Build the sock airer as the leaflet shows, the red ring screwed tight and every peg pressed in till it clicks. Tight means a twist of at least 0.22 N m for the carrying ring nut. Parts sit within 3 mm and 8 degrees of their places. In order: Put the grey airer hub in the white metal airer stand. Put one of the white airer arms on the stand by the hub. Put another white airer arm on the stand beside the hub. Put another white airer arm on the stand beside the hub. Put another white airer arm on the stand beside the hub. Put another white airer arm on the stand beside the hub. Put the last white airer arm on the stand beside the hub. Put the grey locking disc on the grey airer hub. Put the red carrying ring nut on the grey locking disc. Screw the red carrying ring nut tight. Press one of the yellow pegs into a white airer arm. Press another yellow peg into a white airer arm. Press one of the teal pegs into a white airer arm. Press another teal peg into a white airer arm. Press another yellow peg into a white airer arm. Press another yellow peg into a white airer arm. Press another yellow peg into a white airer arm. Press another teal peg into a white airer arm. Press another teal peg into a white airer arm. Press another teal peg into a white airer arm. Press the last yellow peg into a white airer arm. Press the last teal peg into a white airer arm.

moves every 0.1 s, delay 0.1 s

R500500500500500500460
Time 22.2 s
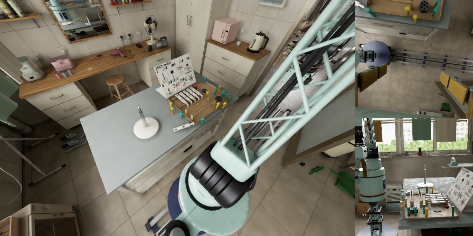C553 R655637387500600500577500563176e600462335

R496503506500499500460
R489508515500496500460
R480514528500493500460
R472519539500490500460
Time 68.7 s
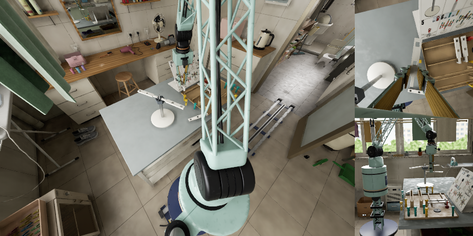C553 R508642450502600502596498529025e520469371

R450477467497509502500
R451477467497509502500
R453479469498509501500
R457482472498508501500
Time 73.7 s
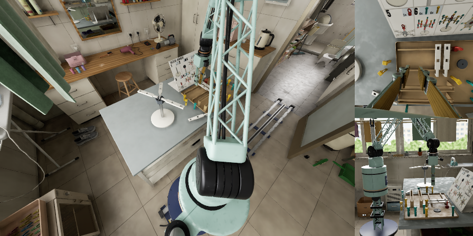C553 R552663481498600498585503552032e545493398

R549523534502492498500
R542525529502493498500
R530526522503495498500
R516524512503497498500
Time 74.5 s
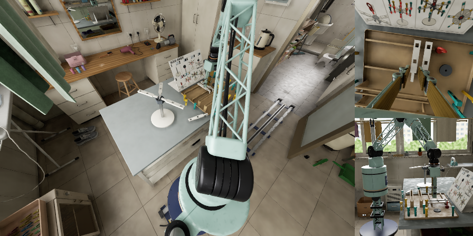C553 R575680497499600499577501563032e560516412

hold
R500500501
hold
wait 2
R500507500500501500500
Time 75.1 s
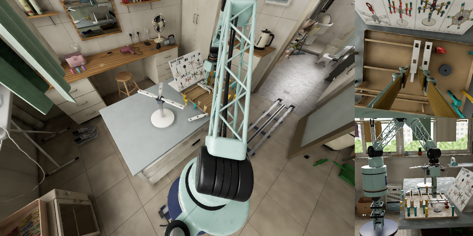C553 R575680497500600500577500563032e560515412

R500513500
R500516500
R500514500
R500512500501500500500
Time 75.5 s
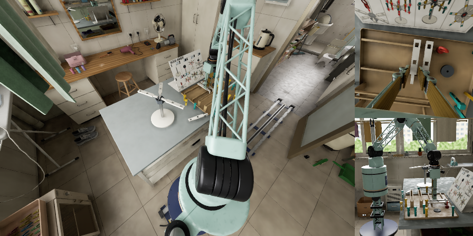C553 R574684497500600500578500563032e560518413

R500510500
R500506500
R500502500
hold
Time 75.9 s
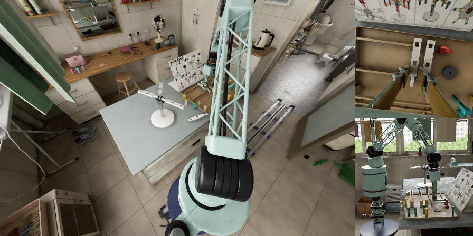C553 R575689497500600500578500563032e561520415

R500499500500500500468
hold
hold
hold
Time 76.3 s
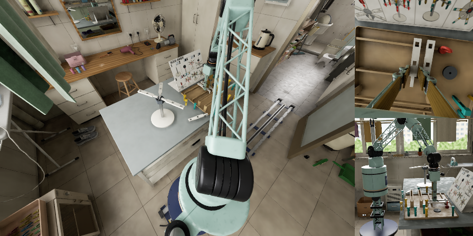C553 R575689497500600500578500563032e561520415

hold
hold
hold
hold
R500488500
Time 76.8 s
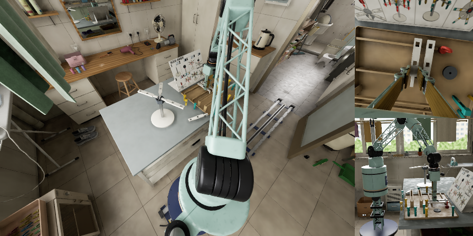C553 R574689497500600500578500563025e561520415

R500474500
R500462499
R500460500
R500468500
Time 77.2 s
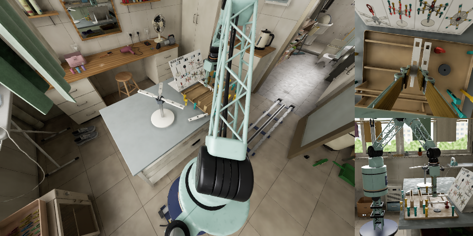C553 R575677497500600501578499563025e560514411

R500479500
R500491501
hold
hold
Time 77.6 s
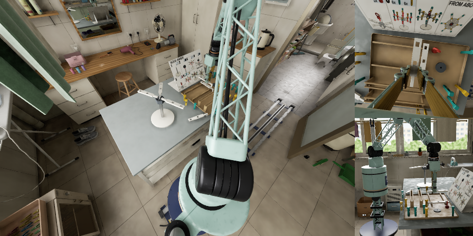C553 R575668497500600500578500563025e559508408

hold
R498487498
R495474494500498500500
R485469483500490500500
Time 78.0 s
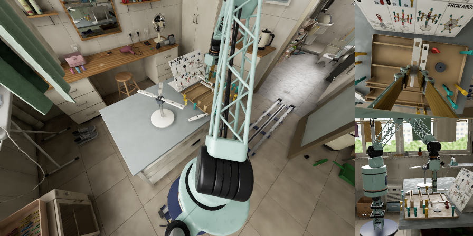C553 R574665496500600500578500563025e559507406

R474473473500481500500
R464477462499474500500
R458480456498471500500
R455483454498470500500
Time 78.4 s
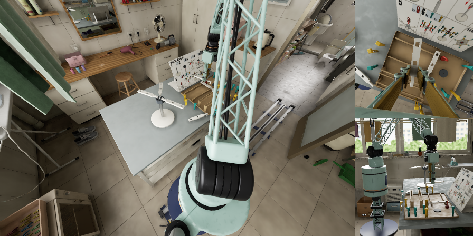C553 R561654483500600503554498584025e552492396

R455483453498470501500
R457482454497470501500
R456483454497469501500
R456483453497470501500
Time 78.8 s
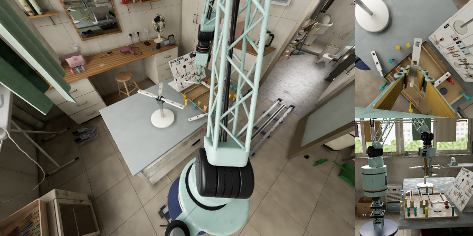C553 R544647465501600503516497599025e540476381

R456483453497470502500
R456483454497469502500
R456484455497470501500
R456483454497470501500
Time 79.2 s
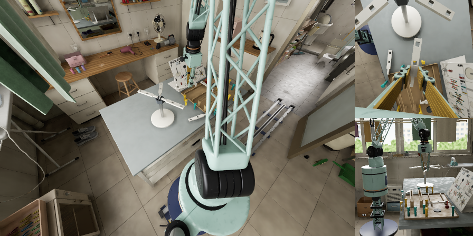C553 R523638441500600503463497593025e530464365

R456483454497470501500
R456483453497469502500
R455483453496469502500
R456483453496470501500
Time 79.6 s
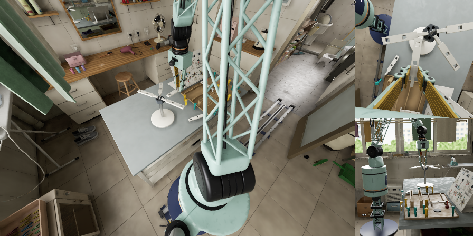C553 R506632423500600502429498570025e521455348

R455484454497470501500
R456484455497470502500
R458485456497470502500
R463491461496472502500
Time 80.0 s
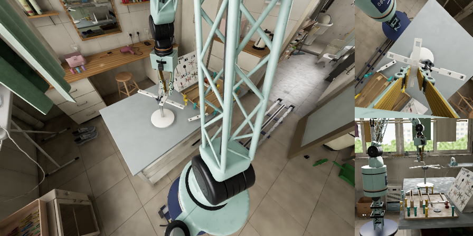C553 R484623400501600501403501525025e514449331

R470499469496476502500
R479511480497486502500
R488519488497495502500
R495521496
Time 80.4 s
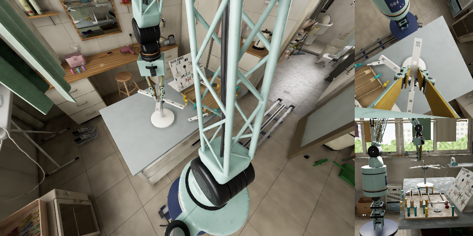C553 R473625387501600499400501496025e508447324

R498518500
R499510500
R500503500
hold
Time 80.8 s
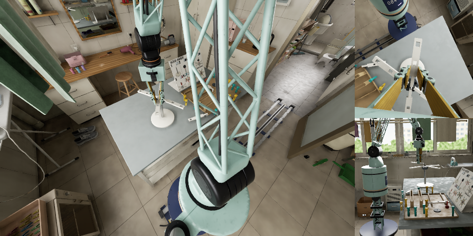C553 R472631387500600498400500496025e505450330

hold
hold
R501504500
R501508500499500500500
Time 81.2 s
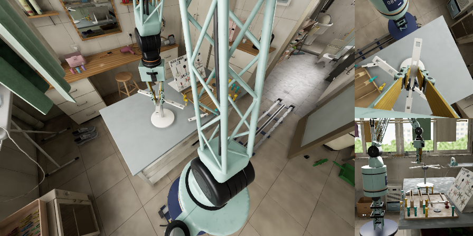C553 R472631387500600498400499496025e505450330

R500510500
R500509500
R500510500
R500511500
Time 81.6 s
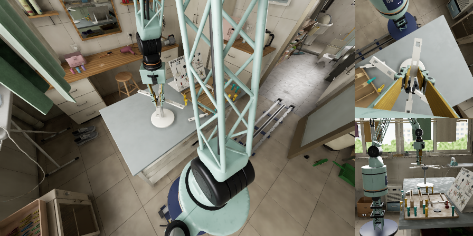C553 R472635387500600497400499496025e503451333

R500507500
hold
hold
hold
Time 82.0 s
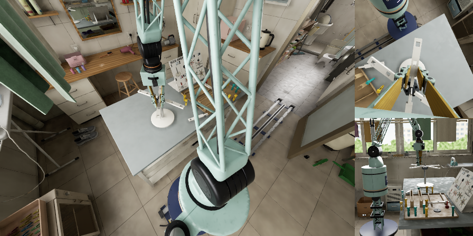C553 R472638387500600497400499496025e502453336

hold
R500500500500500500515
R500500500500500500512
hold
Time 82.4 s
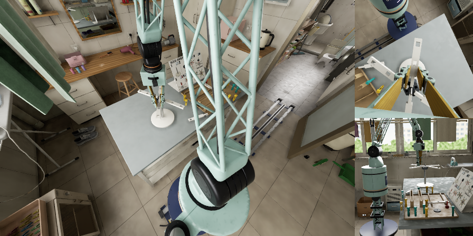C553 R472638386500600497400499496025e502453336

hold
hold
hold
hold
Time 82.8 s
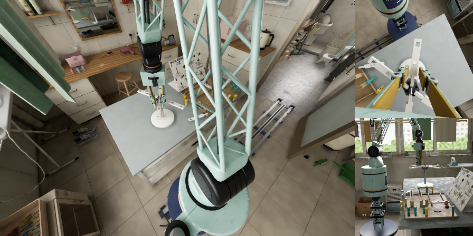C553 R472638386500600497400499496037e502453336

hold
R501488501
R503476503
R510472509500505500500
R517478519500511500500
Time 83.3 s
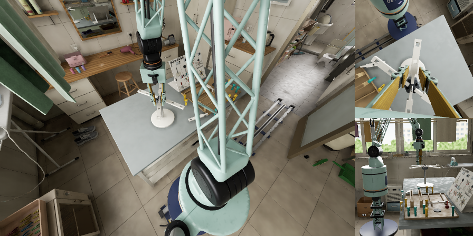C553 R473633387499600497400499496037e505450332

R527493529499518500500
R536506538500524500500
R541517544500527499500
R543519543501527498500
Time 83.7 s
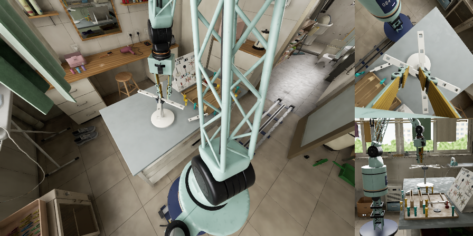C553 R484628399498600497402498522037e513450335

R543519544501527498500
R543519544502527498500
R544520545502527497500
R543520544502527497500
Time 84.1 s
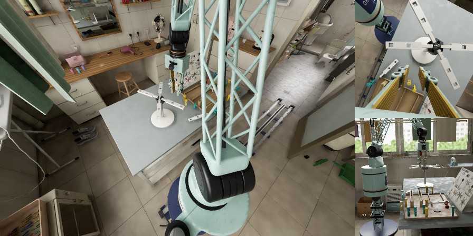C553 R502636418496600497420499560037e520457352

R543520544502527497500
R543519544502527497500
R543519544502527497500
R543520544502527497500
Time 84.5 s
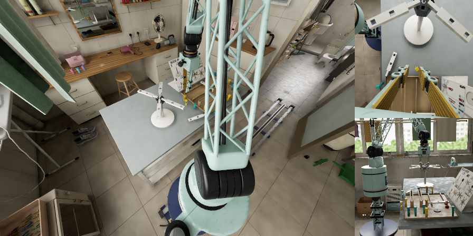C553 R519644436496600497446501584037e529467369

R543520545503528497500
R543520545503527497500
R544520544502527497500
R544520544502527498500
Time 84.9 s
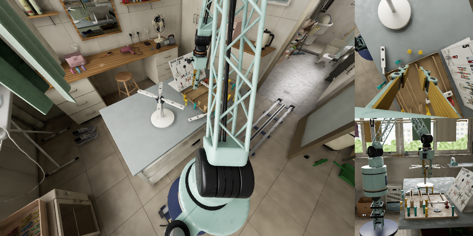C553 R537652455497600498486502599037e540478383

R543520544502527498500
R543520544503527497500
R542520544503527497500
R542520545502527498500
